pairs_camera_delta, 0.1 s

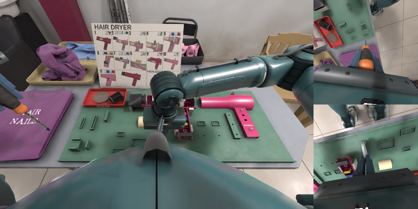R 20 98 443, 0 62 79, -100 0 0, 5. L -332 -11 291, 0 62 79, -50 68 -53, 29. Base. Head 0 52. Camera 505, 0 -62 -78

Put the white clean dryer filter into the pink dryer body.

R: position x=+0 y=-20 z=-25 rotation rx=+0.0 ry=+0.1 rz=+0.0 grip=-5 | L: position x=+0 y=+0 z=+0 grip=-29
